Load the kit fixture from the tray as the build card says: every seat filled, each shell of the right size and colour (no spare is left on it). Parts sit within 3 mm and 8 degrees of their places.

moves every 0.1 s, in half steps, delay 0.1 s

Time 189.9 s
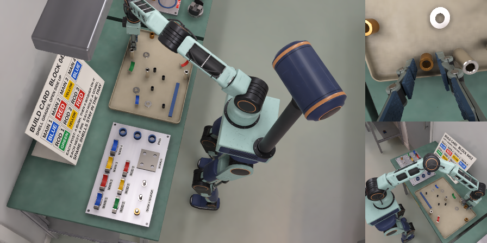C565 R479904534500600492493492401037e518795466

hold
hold
R500500500500500500463
hold
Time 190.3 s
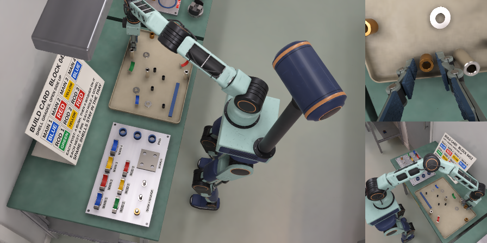C565 R479905534500600492493492401037e518795466

hold
hold
hold
hold
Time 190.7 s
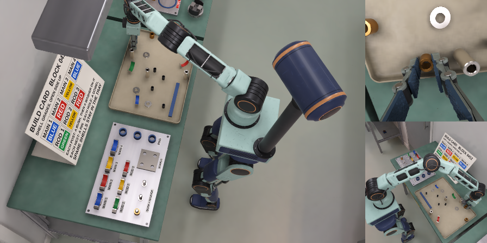C565 R479905534499600492493492401023e518796466

R500498500
R499490499
R499480499
R500466497
R500456497
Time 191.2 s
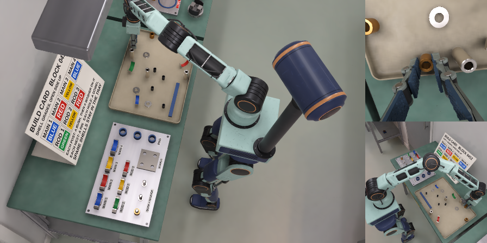C565 R479902533500600492493492401023e518794466

R500460500
R501472501
hold
R500496500
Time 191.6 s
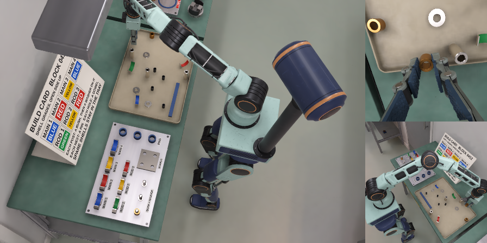C565 R479895533499600492493492401023e519790464

hold
hold
R500486500
R500472500
R502462493
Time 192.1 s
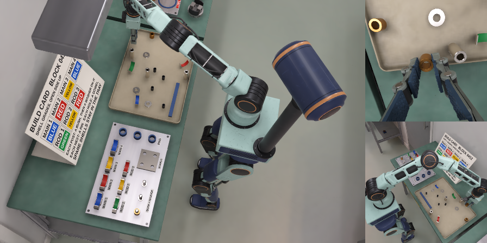C565 R479893533499600492493492401023e519790464

R503460480
R505470456e509458466
R510484432
R511494411
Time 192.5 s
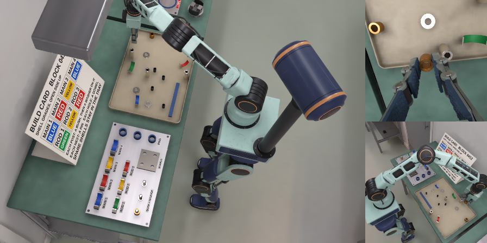C565 R480886527499600492493492401023e521783459

R513498398
R512496391
R509494388e520456428
R509496388e522460431
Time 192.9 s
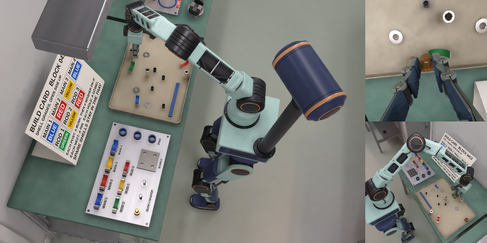C565 R482885505499600492493492401023e523772444

R509498391e521466435
R506500391e524470438
R505500390e526474438
R507502393500500497500e526478441
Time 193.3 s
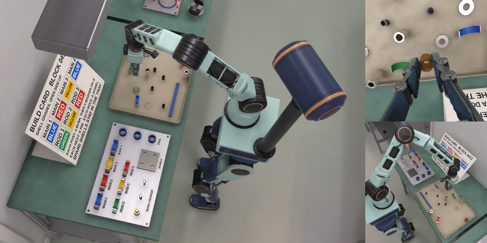C565 R483885481499600492493492401023e529764429

R510502393
R512504388499500499500
R512502386e528490428
R510498387e529494424
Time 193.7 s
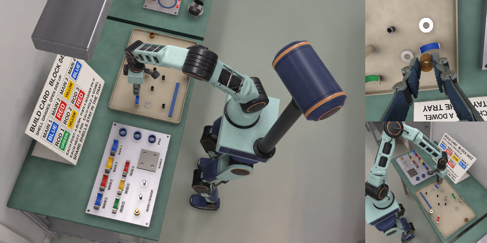C565 R485886457500600492493492401023e535759415

R510498387e531500420
R509498388499500499500e532504424
R506500388e534510423
R506498388e538510430
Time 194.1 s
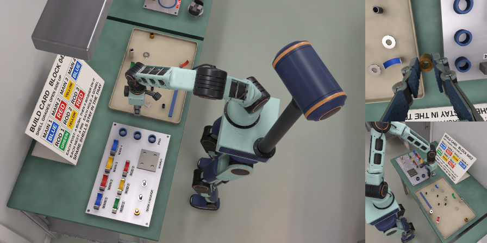C565 R487885433500600492493492401023e542758398

R510496390e542510434
R512496394499500499500e543512436
R509496391e544520430
R507496387e545526431
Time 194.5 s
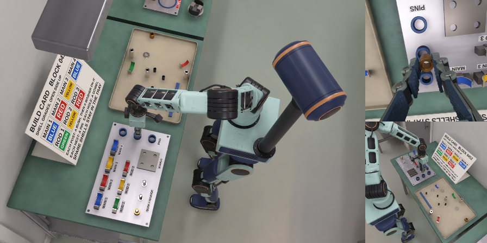C565 R489884409501600492493492401023e551761383

R508498384e545524440
R510500387e546532439
R510502390e545534443
R513504393e542542443
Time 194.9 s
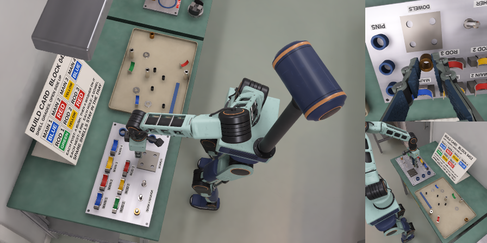C565 R491884385501600492493492401023e561767368

R513502398499500499500e538538453
R509502394e538548450
R504502398e545588429
R506504408e548624417
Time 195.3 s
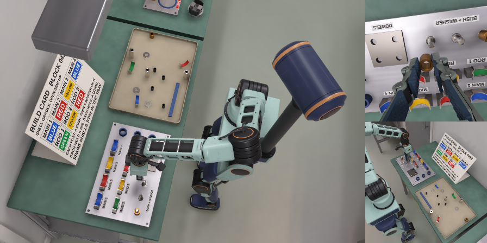C565 R493884362502600492493492401023e570776357

R504506424e542648426
R502506448e526642447
R502510467e512614469
R502514484e503568486
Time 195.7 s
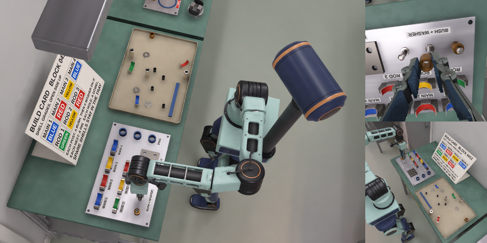C565 R494886347502600492493492401023e579805341

R499516496e496530496
R497512503
R499508504
hold
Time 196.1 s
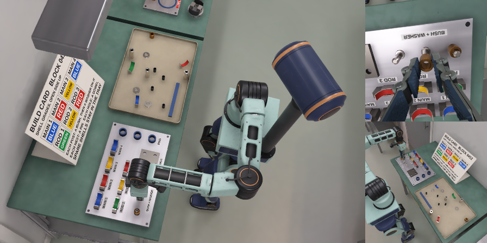C565 R494889346502600491493491401023e580814339

R500500500
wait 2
R499504501
R497508503
R499512501
